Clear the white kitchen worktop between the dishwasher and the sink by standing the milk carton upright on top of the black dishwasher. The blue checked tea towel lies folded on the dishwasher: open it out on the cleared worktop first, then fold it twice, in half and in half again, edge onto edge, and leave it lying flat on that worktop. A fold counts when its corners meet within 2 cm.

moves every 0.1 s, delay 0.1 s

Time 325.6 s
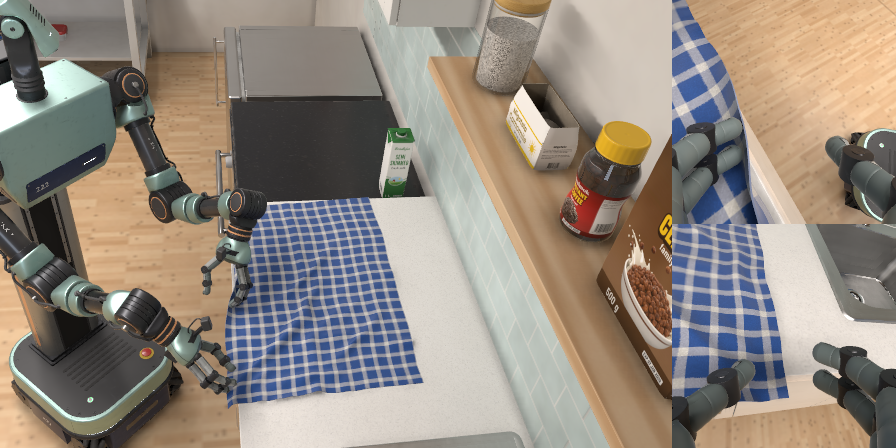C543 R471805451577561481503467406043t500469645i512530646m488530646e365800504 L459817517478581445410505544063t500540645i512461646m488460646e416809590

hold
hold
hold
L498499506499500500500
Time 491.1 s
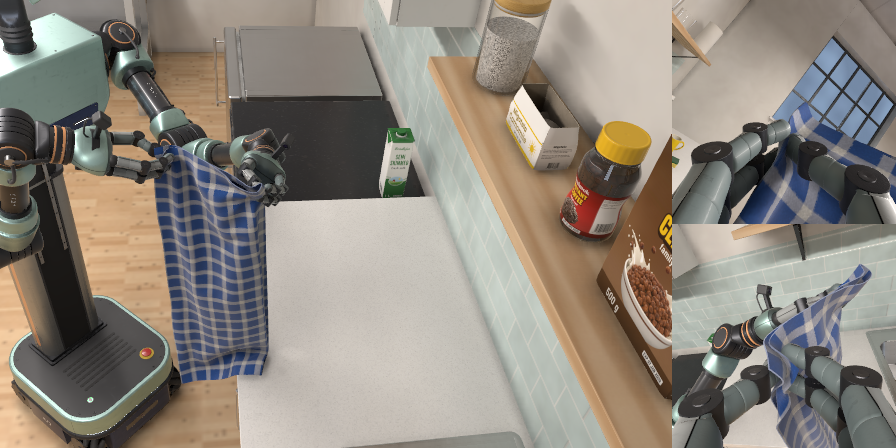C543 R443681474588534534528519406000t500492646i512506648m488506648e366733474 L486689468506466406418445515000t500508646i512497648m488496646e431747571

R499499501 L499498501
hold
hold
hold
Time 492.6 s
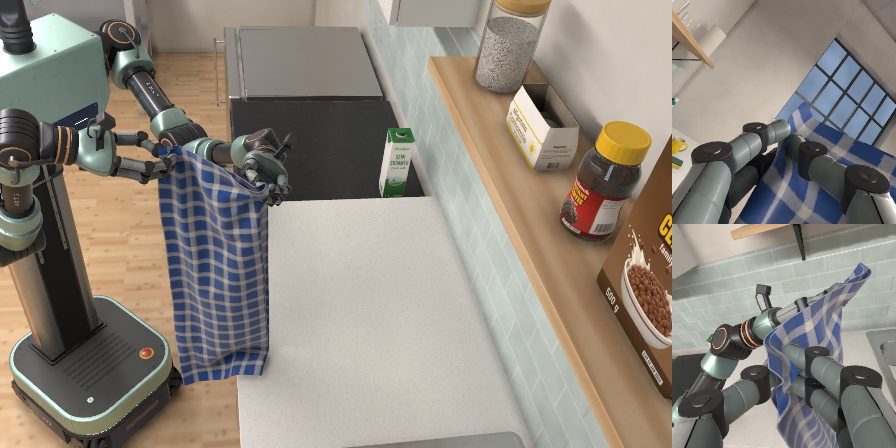C543 R445681474588534534529519406000t500492646i512506648m488506648e368732476 L488689468508466406418445513000t500508646i512497648m488496646e432746571

R517499507 L516499507500494500500
R517499507 L516499507500494500500
R517500507 L516499507500494500500
R516499506 L515500507500494500500
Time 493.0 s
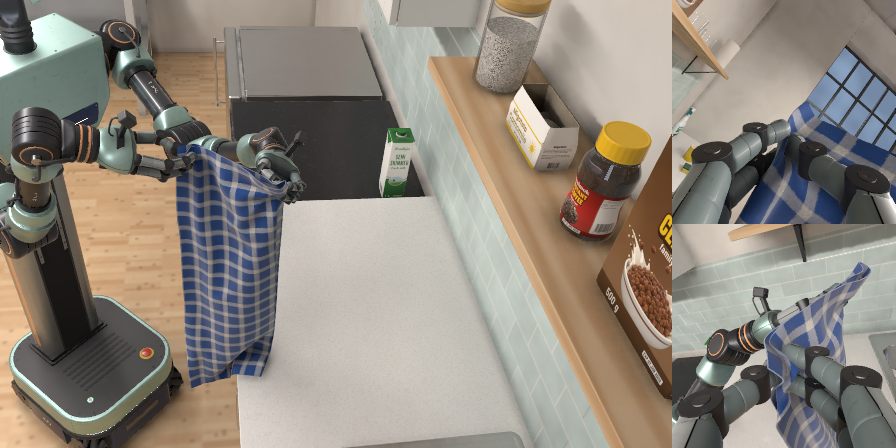C543 R453681476588534534529519406000t500492646i512506648m488506648e372731480 L496689470516466407417445506000t500508646i512497648m488496646e434745573

R516499507 L515499507500493500500
R516500507 L516499507500493500500
R516500506 L515499507500494500500
R516499506 L515499508500493500500
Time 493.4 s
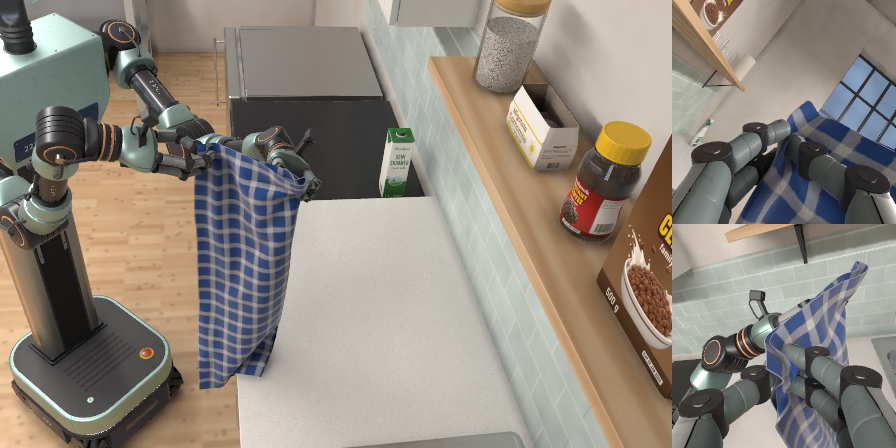C543 R461681479588534534529519406000t500492646i512506648m488506648e376729484 L504690473525466409417445498000t500508646i512497648m488496646e435744574

R516499507 L516499508500493500500
R515499506 L514499507500494500500
R513499505 L512499506500495500500
R508499503 L508499504500496500500
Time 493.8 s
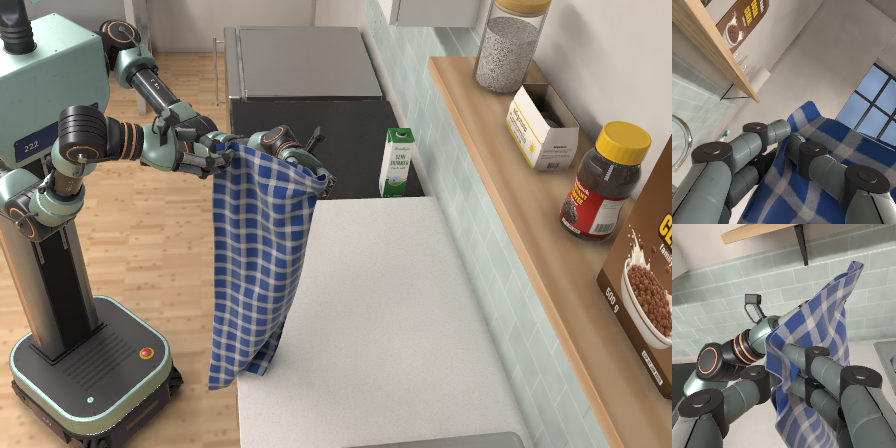C543 R469681481588534534529519406000t500492646i512506648m488506648e379726487 L512690475533466412417445490000t500508646i512497648m488496646e437743575

R504499503 L504498503500497500500
L500499502
hold
R498499501
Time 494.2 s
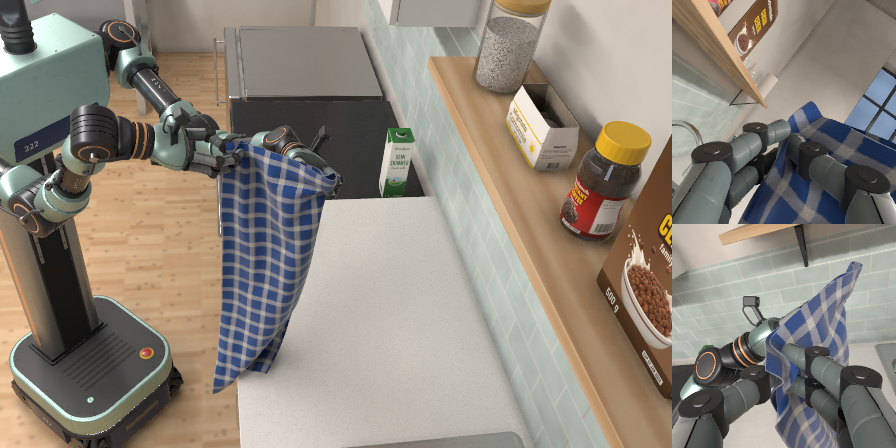C543 R472682482588534534529519406000t500492646i512506648m488506648e380725489 L515690476537466414418445487000t500508646i512497648m488496646e438742575

hold
hold
hold
L498498501
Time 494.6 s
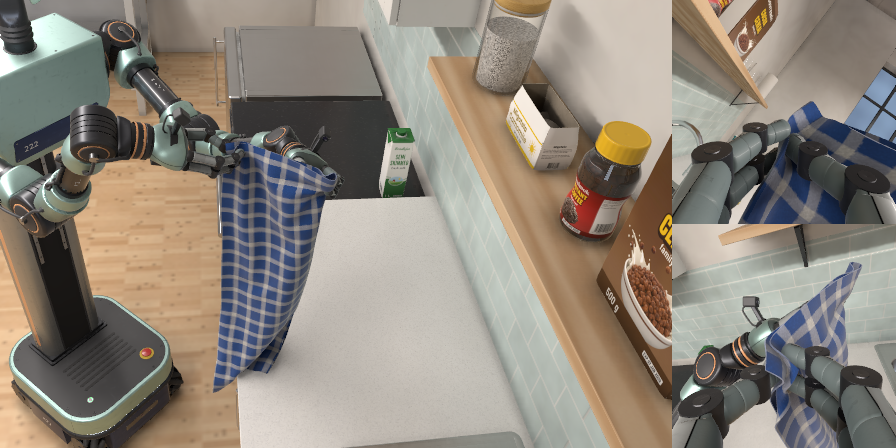C543 R472682482588534533528519406000t500492646i512506648m488506648e380725489 L515690476537466414418445487000t500508646i512497648m488496646e438742575

hold
hold
R499499501 L499497502500499500500
R501499502 L501496503500498500500
R503498503 L503494505500496500500
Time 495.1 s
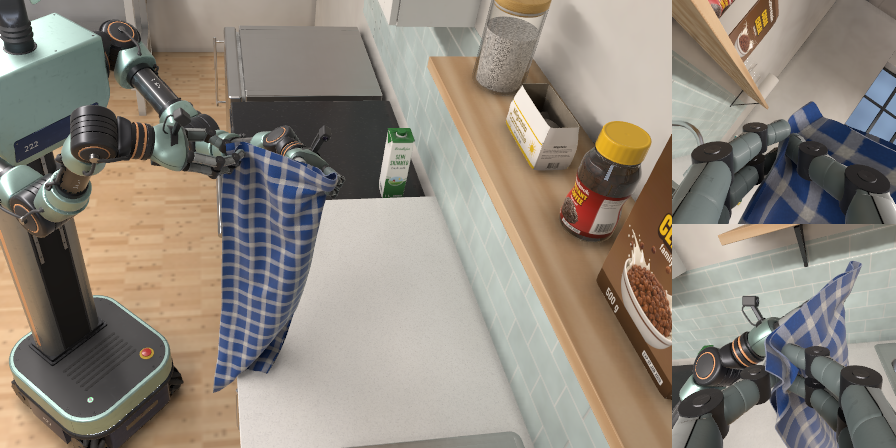C543 R472682482588534533528519406000t500492646i512506648m488506648e380725489 L515690476538466414418445486000t500508646i512497648m488496646e438742575

R505498504 L505492506500494500500
R507499505 L506491507500493500500
R508499505 L507489508499492500500
R508498506 L507490509500493500500
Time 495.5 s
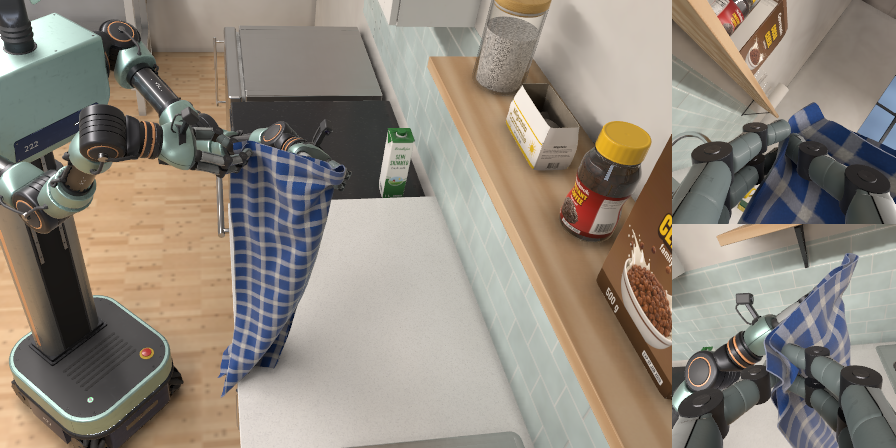C543 R476682483588534533528519406000t500492646i512506648m488506648e381723490 L519687479545466418420445479000t500508646i512497648m488496646e438741574

R508499506 L508491509500495500500
R508500507 L509493510500497500500
R509500508 L510494510500498500500
R510499508 L510494511
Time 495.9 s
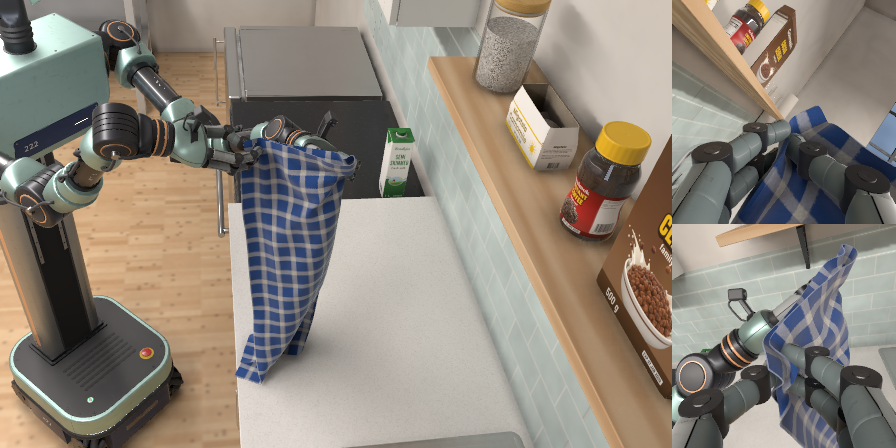C543 R480682485588534534528519406000t500492646i512506648m488506648e383721492 L523684482551466421421445473000t500508646i512497648m488496646e439740575

R509499508 L509494511
R508499508 L508496510
R507499507 L507495509
R504499505 L504495507
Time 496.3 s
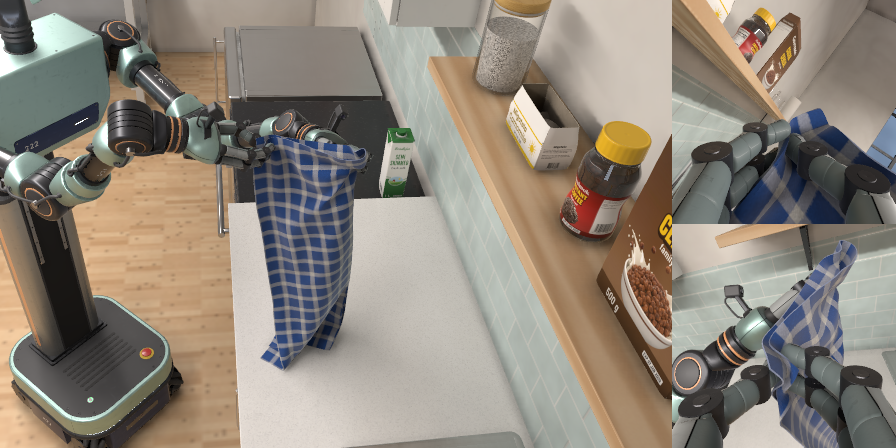C543 R485682488588534534529519406000t500492646i512506648m488506648e384719495 L528683486551466421421445473000t500508646i512497648m488496646e442738577

R502499503 L501497505
hold
R498499501 L498498501
hold
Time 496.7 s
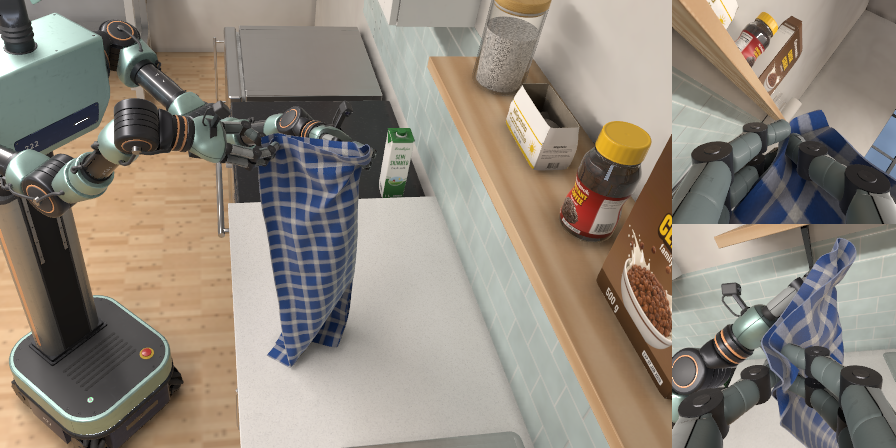C543 R487682489588534533528519406000t500492646i512506648m488506648e385718496 L530682487551466421421445473000t500508646i512497648m488496646e443737578

hold
hold
hold
hold
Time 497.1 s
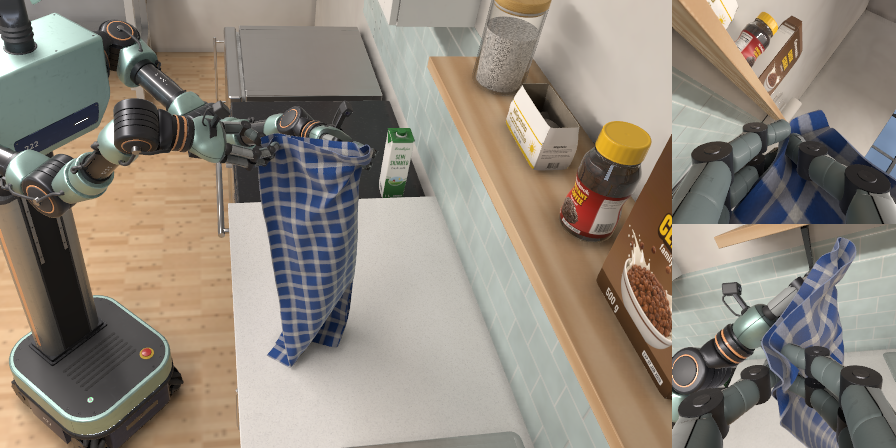C543 R487682489588534533528519406000t500492646i512506648m488506648e385718496 L530682487551466421421445473000t500508646i512497648m488496646e443736578

R497499500 L496498501
hold
hold
hold
hold
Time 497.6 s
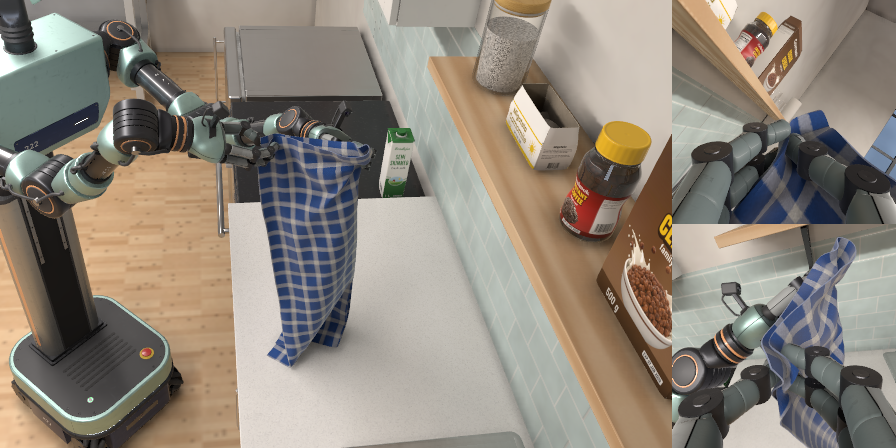C543 R486682489588534533528519406000t500492646i512506648m488506648e385718496 L530682487551466421421445473000t500508646i512497648m488496646e443737578

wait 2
R497496501 L497497502
R497493501 L497495502
R497488501 L496492502500501500500
R496484500 L496488503500502500500
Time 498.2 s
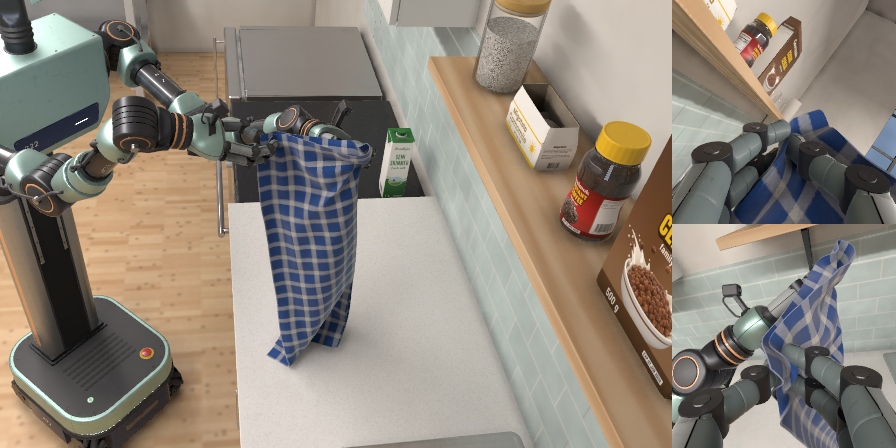C543 R486680489588534534528519406000t500492646i512506648m488506648e385717496 L529681487551466421421445473000t500508646i512497648m488496646e443736578

R495479500 L496485504500502500500
R495475499 L495483505500503500500
R495472499 L494483505500503500500
R494472499500499500500 L493482505499503500500
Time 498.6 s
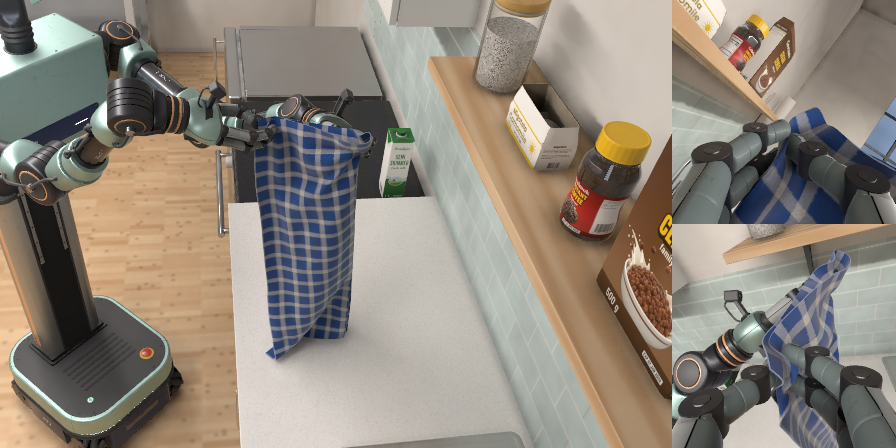C543 R485671488588534534528519406000t500492646i512506648m488506647e384709495 L529675489548466419420445476000t500508646i512497648m488496646e444734579

R493476499 L492484507499503499500
R492480497500498499500 L490487509498503499500
R490485496500497499500 L488491511497502498500
R489489495500497500500 L486493513496502497500
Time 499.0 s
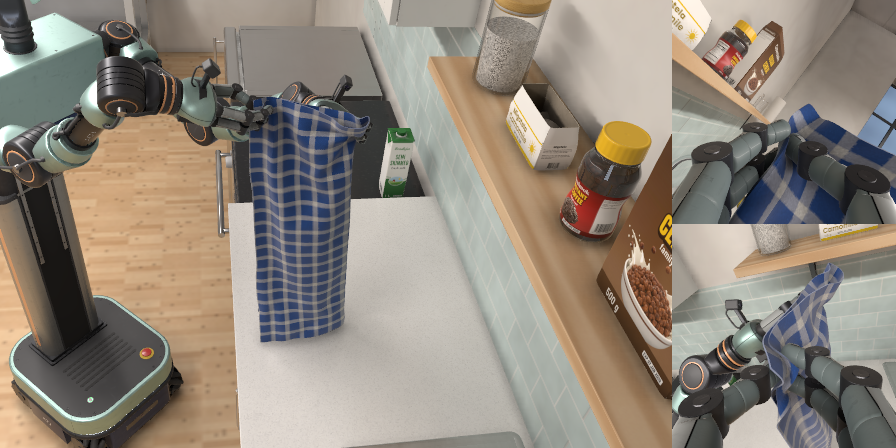C543 R483661487587534536531519407000t500492646i512506648m488506647e382698494 L526669492544463418419445481000t500508646i512497648m488496646e446733580

R488494494500497500500 L483496515495502497500
R487497494500496499500 L482498517494501497500
R487499494500496500500 L481499517494501497500
R487499494500496500500 L480498516495502497500
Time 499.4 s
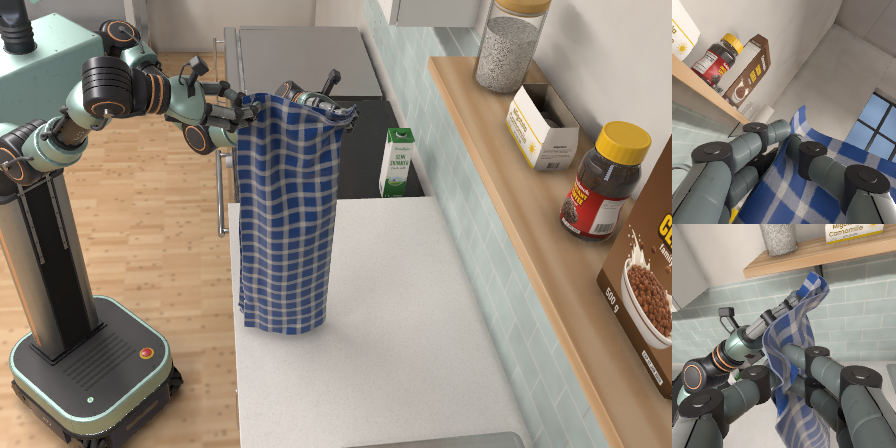C543 R478659485585534541536519409000t500492646i512506648m488506647e379694491 L519668498541455420416447487000t500508646i512497648m488496646e444741582

R487499495500496500500 L479498516496503498500
R488499497500496500500 L479498516497503499500
R488499498500496500500 L479499515498503499500
R489499498500496500500 L479498514499504499500
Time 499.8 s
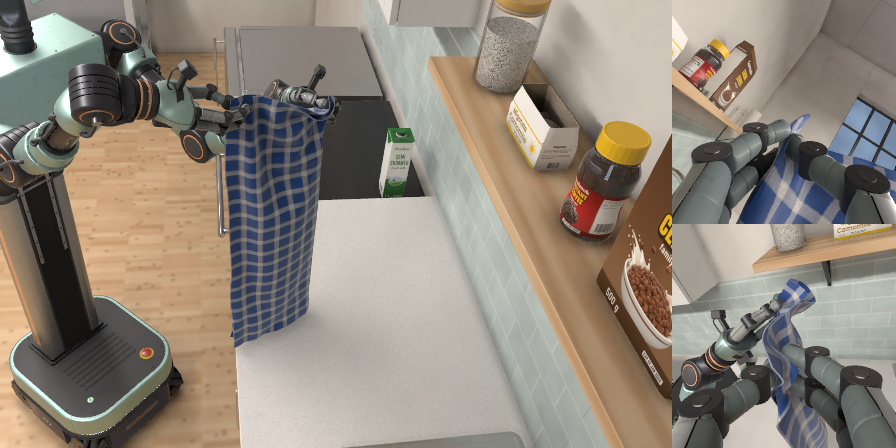C543 R474659482582534546542519411000t500492646i512506648m488506647e377694488 L511668505537450421415448493000t500508646i512497648m488496646e442750585

R489499498500496500500 L478498513500504500500
R489499498500496500500 L478499513500504500500
R489499498500497500500 L478499513500504499500
R490499498500497500500 L478499513500504499500
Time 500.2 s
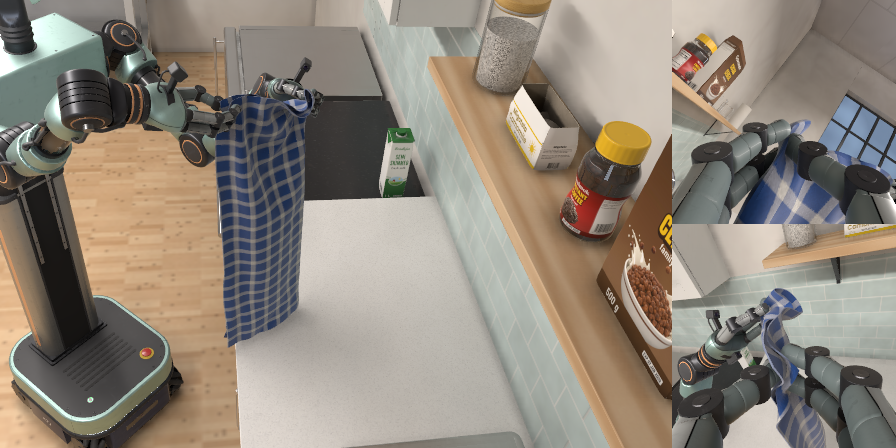C543 R470659481579534550547519414000t500492646i512506648m488506647e375693486 L502668511532450419414449498000t500508646i512497648m488496646e440756588

R490500500500496500500 L478498512500504500500
R490499500500497500500 L477498511500504500500
R490500500500497500500 L477498511500504500500
R491500501500497500500 L476499510500504500500
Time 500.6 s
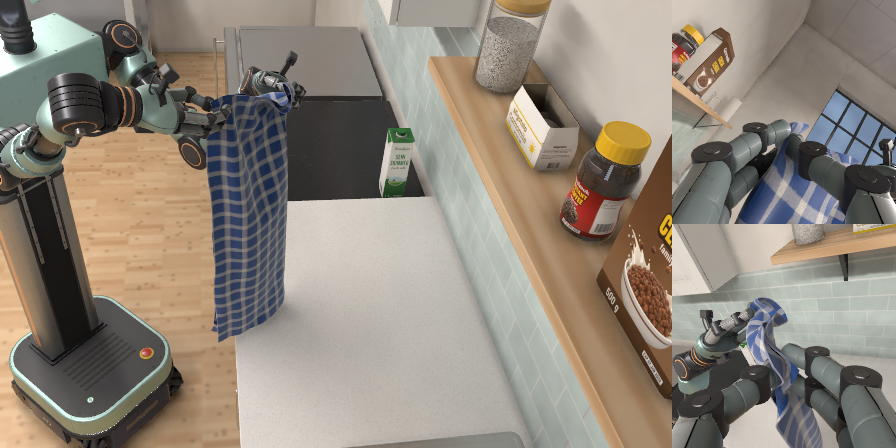C543 R466659480577534554551519416000t500492646i512506648m488505647e374692484 L492668516527450418414449503000t500508646i512497648m488496646e439760592

R491499501500497500500 L476499510500504500500
R491499502500496500500 L476499510500504500500
R491499502500496500500 L477498510500503499500
R492500502500497500500 L477498509499503499500
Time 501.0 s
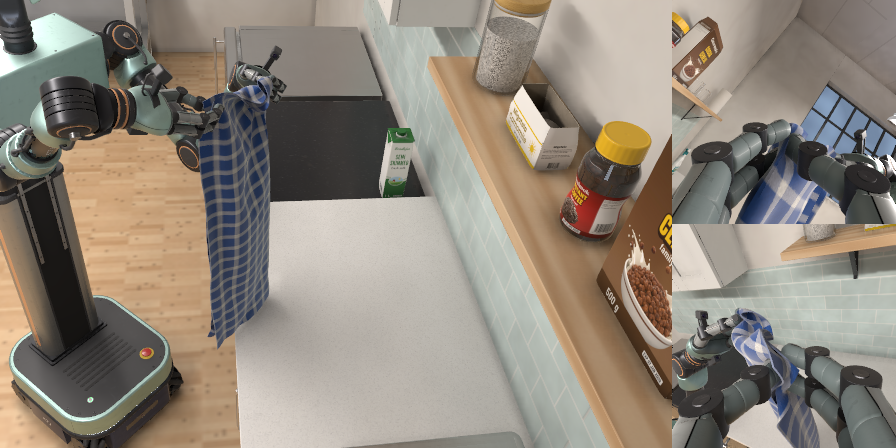C543 R463659480574534558555519419000t500492646i512506648m488505647e373692483 L483668520523450416415449507000t500508646i512497648m488496646e437764594

R492500502500498500500 L477499508499504500500
R492500502500498500500 L477499507500504500500
R492499502 L476498507500504500500
R492499503500499499500 L477499506500504500500
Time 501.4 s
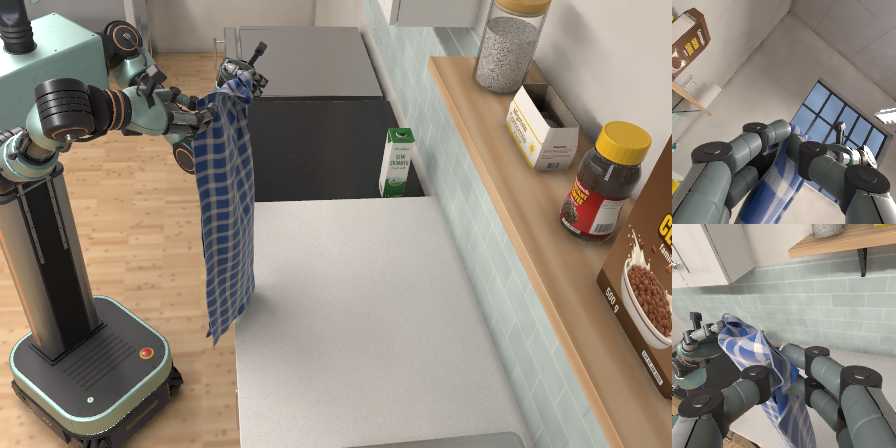C543 R460659481572534561558519421000t500492646i512506648m488505647e373693482 L473668523518450416415449512000t500508646i512497648m488496646e434767595

R493499504 L478499505500504500500
R493499504500499500500 L477499505500504500500
R494499503 L478499504500503499500
R494499503 L477499504500504499500
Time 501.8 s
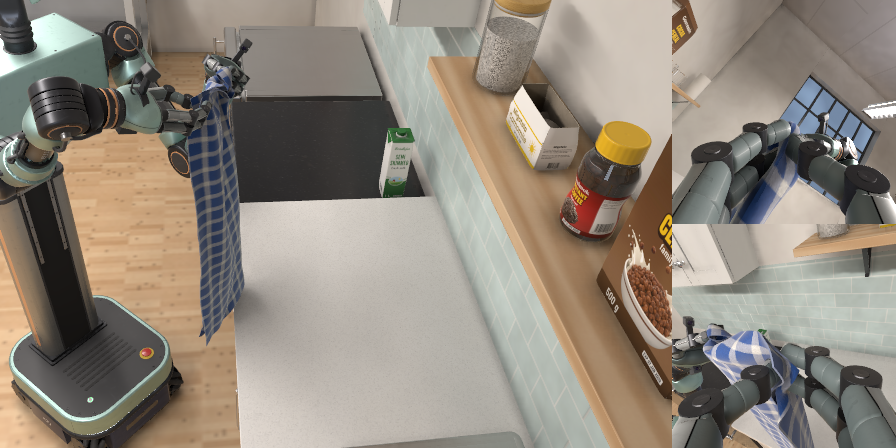C543 R458659482571534561559519421000t500492646i512506648m488505647e373696482 L463668525514450415416449517000t500508646i512497648m488496646e431770594

R493499504 L478498504500504500500
R494500504 L479499504500503500500
R495500503 L483499503500503500500
R496499503 L486499503
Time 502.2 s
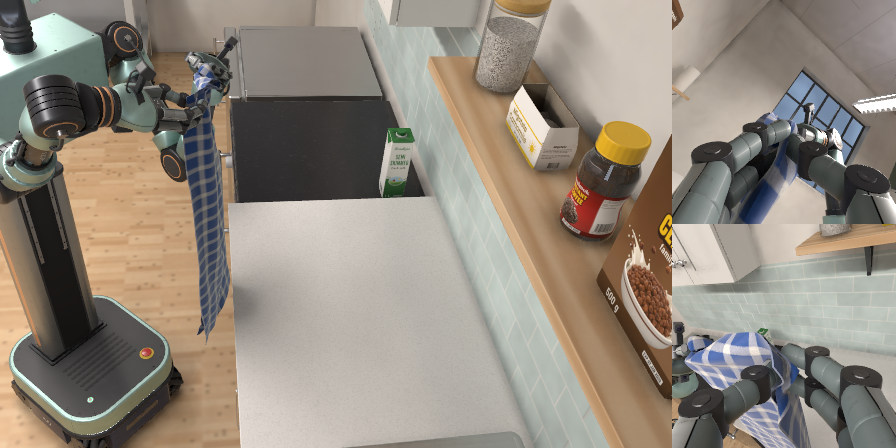C543 R456659483571534561559519421000t500492646i512506648m488505647e373698481 L454668526510450414417449520000t500508646i512497648m488496646e427772591

R497499502 L489499503500502500500
R497499502 L492499502
hold
hold
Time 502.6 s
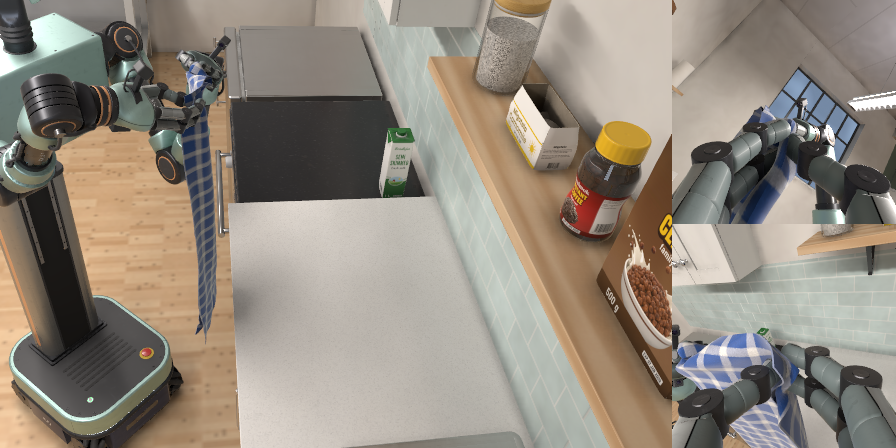C543 R455659483571534562559519421000t500492646i512506648m488505647e373699481 L451668527508450414417449522000t500507646i512497648m488496646e424772589

R499499501
hold
hold
hold
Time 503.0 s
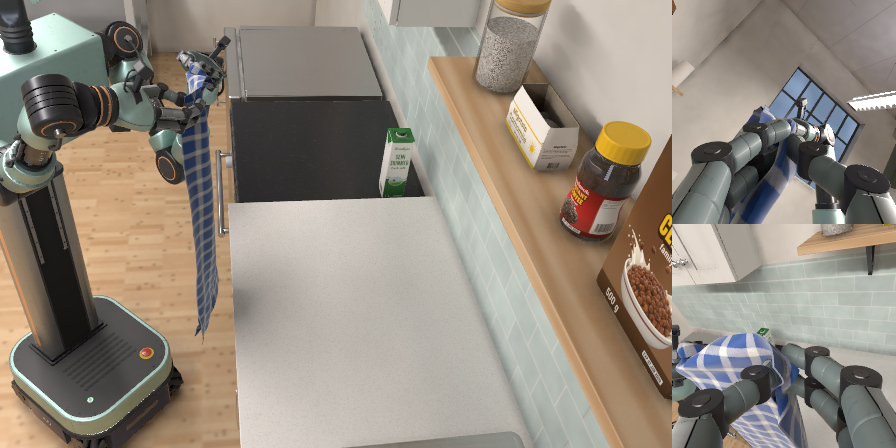C543 R455659483571534562559519421000t500492646i512506648m488505647e373699481 L451668527508450414417449522000t500507646i512497648m488496646e424772589

L499499502
hold
hold
hold
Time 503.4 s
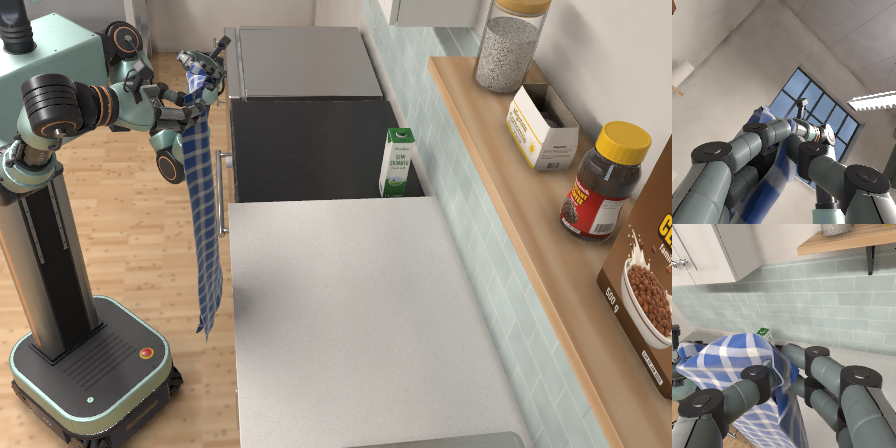C543 R455659483571534562559519421000t500492646i512506648m488505647e373699481 L451668527508450414417449522000t500507646i512497648m488496646e425772589

hold
hold
hold
hold
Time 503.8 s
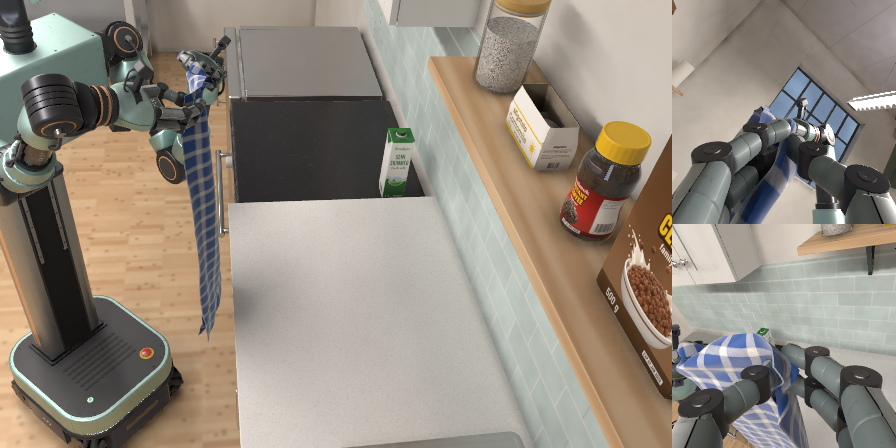C543 R455659483571534562559519421000t500492646i512506648m488505647e373699481 L451668527508450414417449522000t500507646i512497648m488496646e425772589

hold
hold
hold
hold
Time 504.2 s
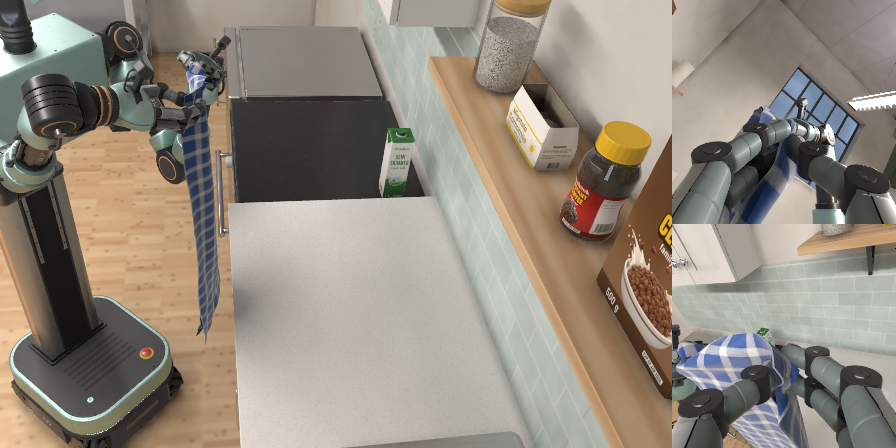C543 R455659483571534562559519421000t500492646i512506648m488505647e373699481 L451668527508450414417449522000t500507646i512497648m488496646e425772589

hold
hold
hold
hold
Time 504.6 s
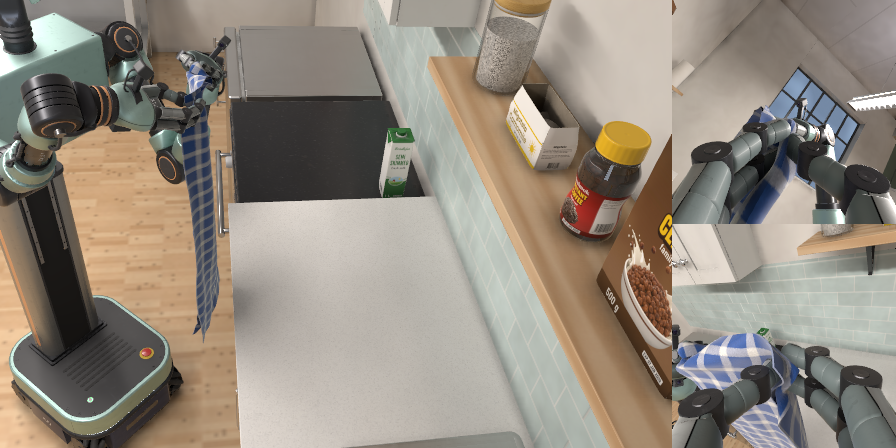C543 R455659483571534562559519421000t500492646i512506648m488505647e373699481 L451668527508450414417449522000t500507646i512497648m488496646e425772589

hold
hold
hold
hold
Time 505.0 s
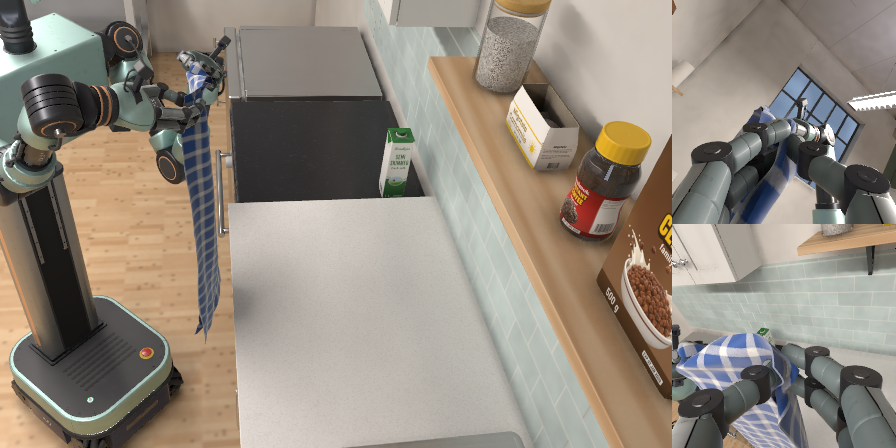C543 R455659483571534562559519421000t500492646i512506648m488505647e373699481 L451668527508450414417449522000t500507646i512497648m488496646e424772589

hold
hold
hold
hold
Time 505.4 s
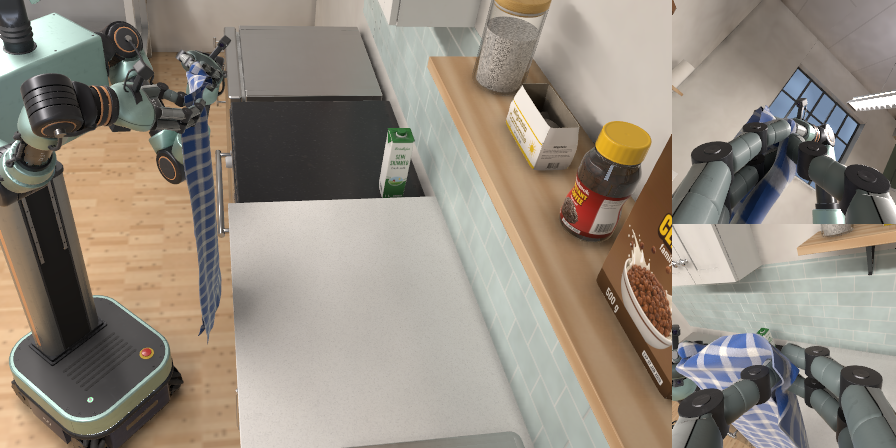C543 R455659483571534562559519421000t500492646i512506648m488505647e373699481 L451668527508450414417449522000t500507646i512497648m488496646e424772589

hold
R498500501e500499501 L499501501e503502500
R498505501e500504501 L499506501e503507500
R499513501e500512500 L499513501e502513501
R499520501e500520500 L499519501e500519502
R499525501e501526499 L499525501e498524503
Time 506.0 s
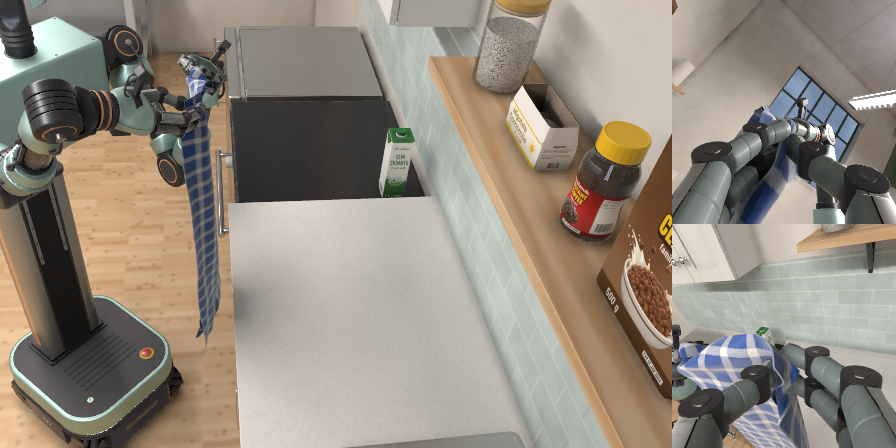C543 R455662483571534562559519421000t500492646i512506648m488505647e373702481 L451671527508450414417449522000t500507646i512497648m488496646e425776589

R499523501e500524500 L499523501e499523502
R498521501e500521500 L498521502e500521501
R498518502e500518500 L498518502e501520501
R498519502e500519500 L498519502e501520501
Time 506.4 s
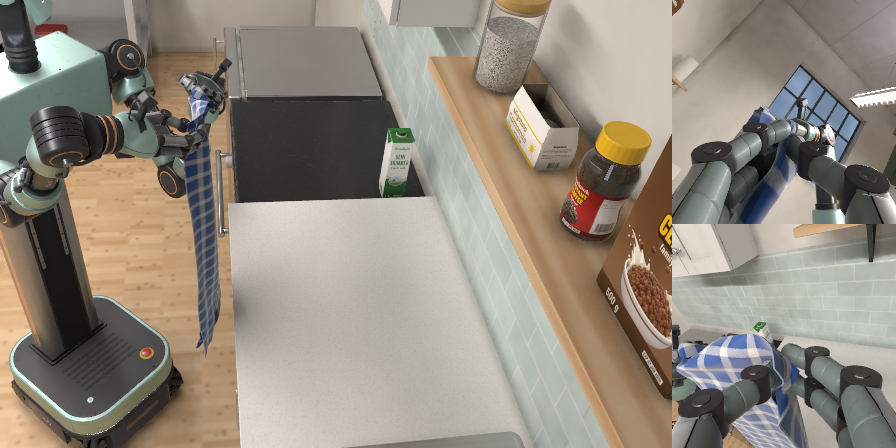C543 R456673483571534562559519421000t500492646i512506648m488505647e373713481 L451682527508450414417449522000t500507646i512497648m488496646e424786590

R498519501e500518500 L499519501e501520501
R499516501e499514501 L499516501e503517499
R499508501e499506501 L499508501e505511498
hold
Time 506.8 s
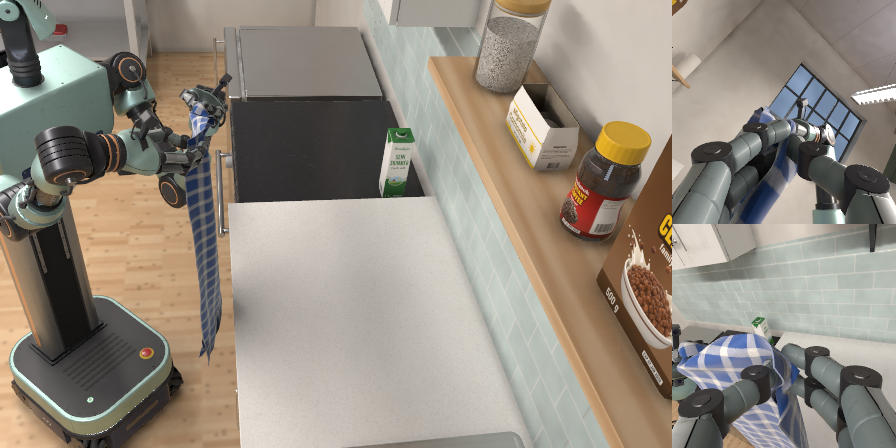C543 R455682483571534562559519421000t500492646i512506648m488505647e373721481 L451690527508450414417449522000t500507646i512497648m488496646e424794590

hold
hold
hold
hold
